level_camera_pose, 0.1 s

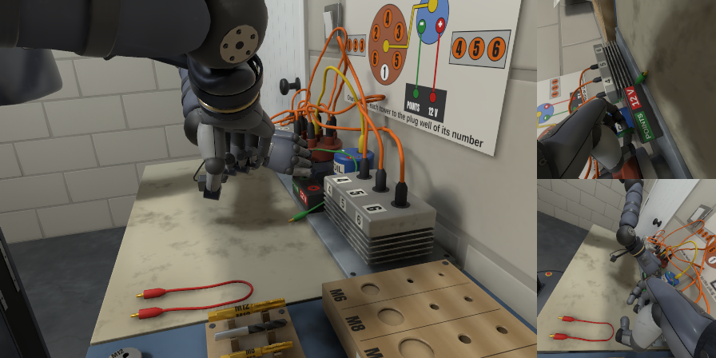R -71 175 407, -17 98 3, 13 0 99, 12, tips 17 28 106, 17 66 108, 6 44 74, -10 40 66, -21 39 60. L 64 256 676, 71 46 53, -60 0 80, 0, tips 19 -36 106, 18 -56 109, 6 -46 63, -10 -43 56, -22 -42 51. Base. Camera 321, -2 37 93, 100 6 0
R482544352483598503513500599012t500500500i500500500m500500500r500500500l500500500 L516564419571546553440500580000t500500500i500500500m500500500r500500500l500500500 B500500500

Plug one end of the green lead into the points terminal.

R483544352483598503513500599013t500499500m500500499 L516566419571547553440500580000t504478485i505520485
